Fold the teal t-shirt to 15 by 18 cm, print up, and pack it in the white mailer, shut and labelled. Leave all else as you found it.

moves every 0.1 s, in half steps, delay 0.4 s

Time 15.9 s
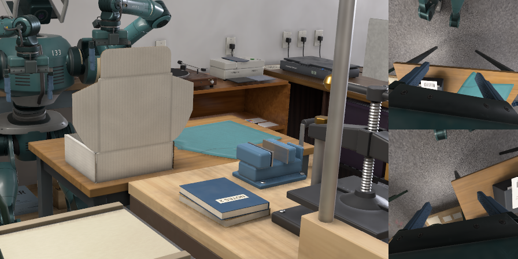C516 R377608694500600499591500543110e308565720 L429593760500600500590500543110e465553825

hold
R500496500 L500496500
R500484500e500484500 L500484500e500484500
R500466500e500466500 L500466500e500466500
R500454500e500456500 L500454500e500456500
R500446500e502454501 L500446500e498454499
R500448500e502454501 L500448500e498454499
R500456500e500456500 L500456500e500456500
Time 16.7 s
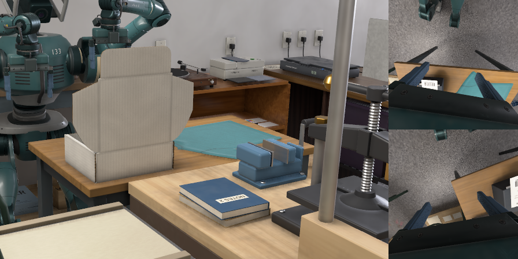C516 R377604694500600499591500543110e308562720 L429589760500600500590500543110e465549825

R500458500e500456500 L500458500e500456500
R500458500e500456500 L500456500e500456500
R500458500e500456500 L500456500e500456500
R500462500e498458499 L500462500e502458501
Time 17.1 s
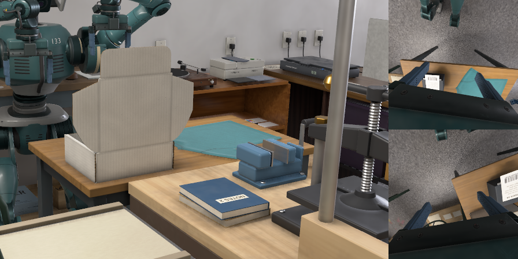C516 R377593694500600499590500543110e308552720 L429578760500600500590500543110e465539824

R500474500e497464498 L500476500e502464501
R500490500 L500490500
hold
hold
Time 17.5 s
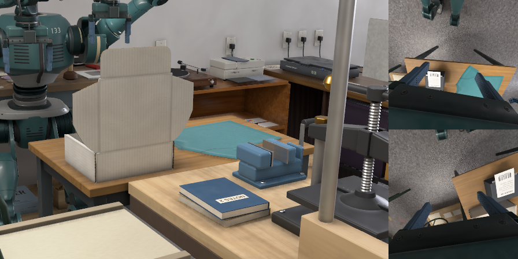C516 R377584694500600499590500543110e308542720 L429569760500600500590500543110e465530824

hold
hold
hold
B501502501
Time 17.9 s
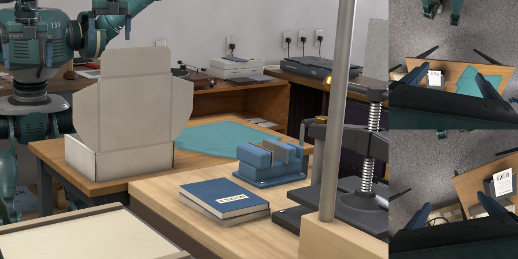C516 R377583694500600499591500542110e308540720 L429568760500600500590500543110e465528825

B502506502
B504510504
B505514505
B507517507
B508520508
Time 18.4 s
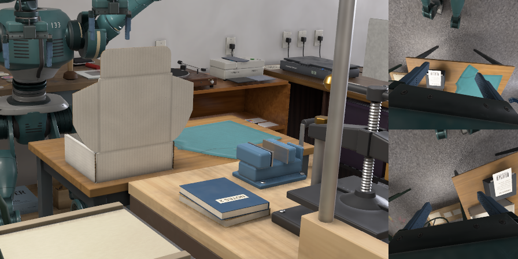C516 R378583694500600499590500543110e309540720 L430568760500600500590500543110e466528825

B510524509
B511527510
B511530512
B512532513
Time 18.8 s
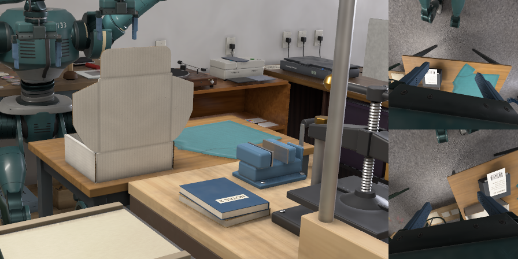C516 R387583696500600499590500544110e319540720 L437568762500600500589500545110e474527828

B513534513
B514536513
B514537514
B515538515
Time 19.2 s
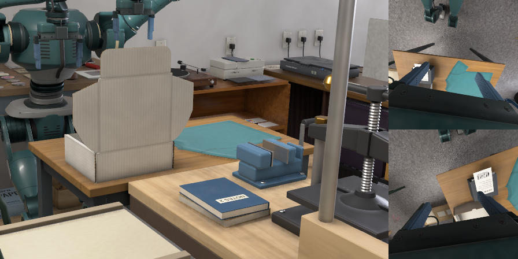C516 R404583698500600499588500547110e336540720 L452568766500600500588500548110e487528833

B515539515
B515540515
B515539515
B515538515
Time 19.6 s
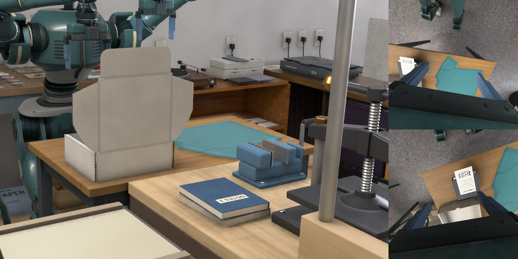C516 R426583702500600499586500551110e357540721 L471568772500600500586500551110e503528840

B515538515
B514537514
B513535514
B512532513
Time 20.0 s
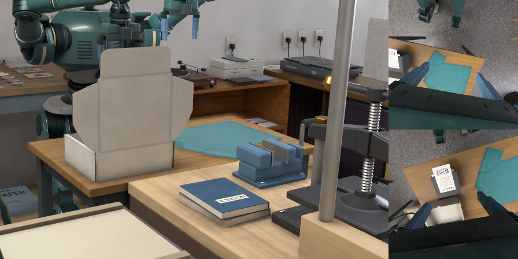C516 R449583707500600499584500555110e380540723 L492568779500600500583500555110e520528849

B512530512
B511528510
B510525510
B508521509
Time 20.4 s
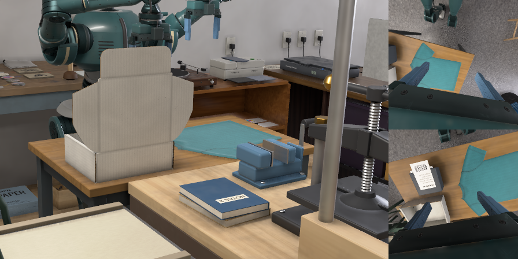C516 R471583713500600499581500558110e400540726 L510568787500600500581500559110e535528858

B507518507
B506515505
B505511504
B503507503
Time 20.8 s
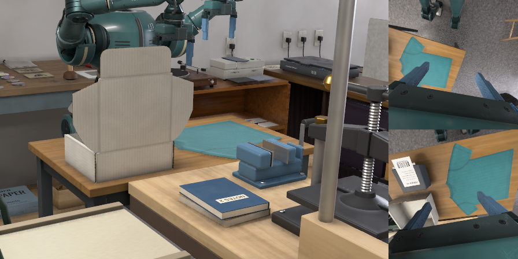C516 R487583718500600499580500561110e415540728 L524568793500600500579500561110e546528864

hold
hold
hold
hold
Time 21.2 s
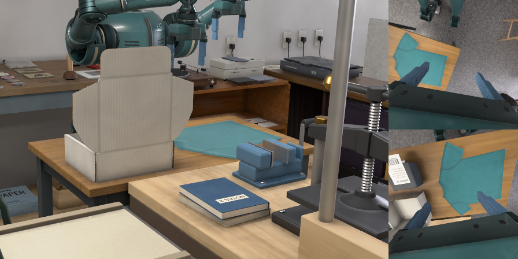C516 R495583720500600499579500562110e422540729 L530568796499600500578500562110e551528867

hold
R497506505500492500497 L501510496500508500497
R492514509500484500493 L500518493500516500492
R490520512500480500500 L499526490500520500500
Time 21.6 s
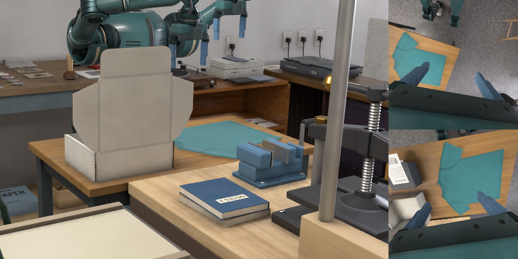C516 R495583720500600499579500562110e422540729 L530568796500600500578500562110e551528867

R490522515500478500495 L500528488500522500495
R489522517500476500500 L502532487500526500500
R486524517500474500494 L502534487500528500494
R485526519500470500500 L500536486500530500500
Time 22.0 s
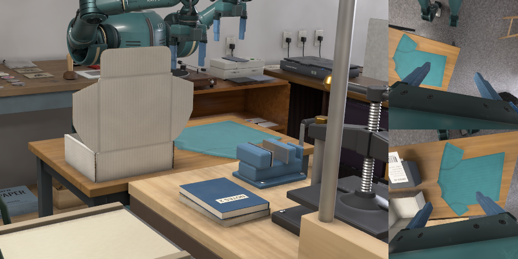C516 R494584722500600499574500568103e420541728 L531571795500600500583500556102e552529866

R486528522500468500494 L500538486500532500494
R486530522502468501500 L501540484500534500500e509514487
R484532521502468501494e485508493 L502542482500534500493e507514485
R483532522500466500500 L502544482500534500500e509518482
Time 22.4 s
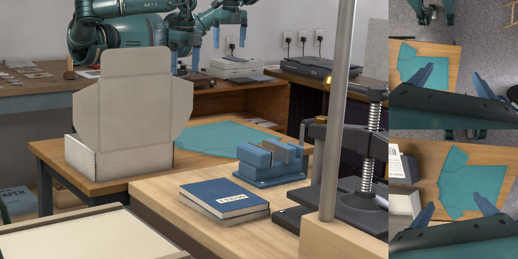C516 R492590725500600499560501580092e417544726 L531577792500600501592500539091e555532862

R482532524500464500493 L501544484500536500493e511522483
R483534522500464500500 L501544484497538501500e511522483
R483534522500464500493 L500546481499538502493e509522482
R484532525500464500500 L500546481500536500500
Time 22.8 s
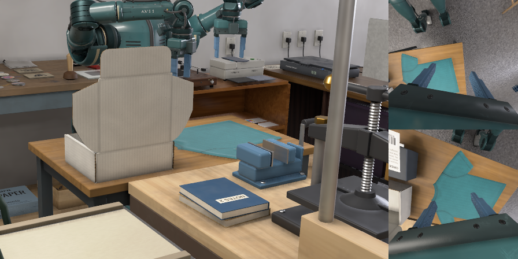C516 R488596730500600499538500592080e413546724 L531586788500600501599500515078e556536859

R482534524502464501494 L502546482500536500493
R482534524500464500500 L502544482498538499500
R483534522500464500494 L502544482498538499494
R483532522500464500500 L500542481500536500500
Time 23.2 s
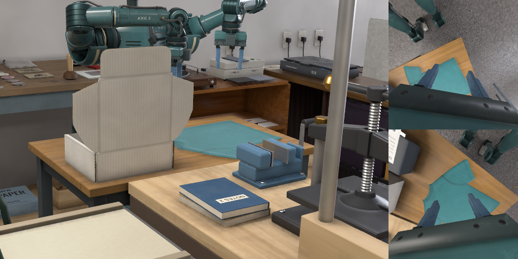C516 R485603735501600499512501599066e411550723 L531596785499600501599501487064e558541854

R483530522500466500494 L502542482500534500494
R485530523502466501500 L501542484500534500500
R487528520500468500495e497508498 L500540486498532499495e502514482
R485528519500470500500 L500536486498530499500
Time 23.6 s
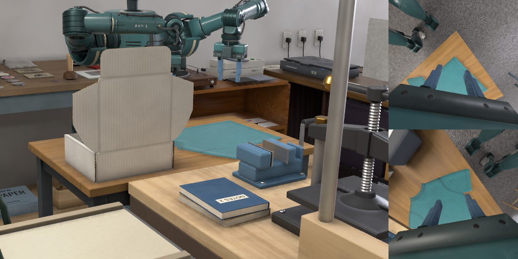C516 R481611740501600499485501599054e408554721 L531606781500600500592501460051e560546850

R486526517500474500496 L502534487500528500495
R489524517500476500500 L502532487500526500500
R489522517500476500497 L500530488500524500497
R489520514500478500500 L499526490500520500500
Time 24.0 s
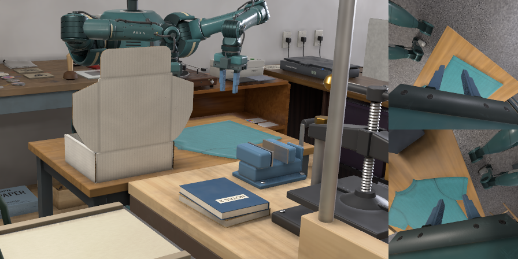C516 R478617745501600499461501592043e407556720 L532615777500600500579500439040e560550846

R491516511500482500500 L501522491500518500500
R496508507 L502512494
L501504498500504500500
hold
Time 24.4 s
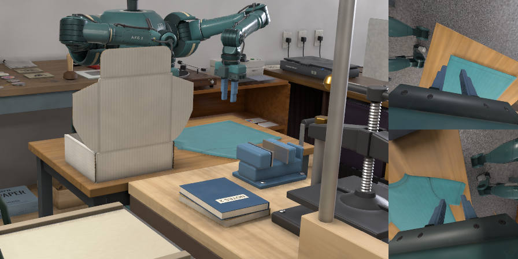C516 R476622749501600499444501583036e407559720 L532621774500600501566501425032e561554842

hold
R498510499 L500508500
R499520497 L500518500
R499528497 L499526497
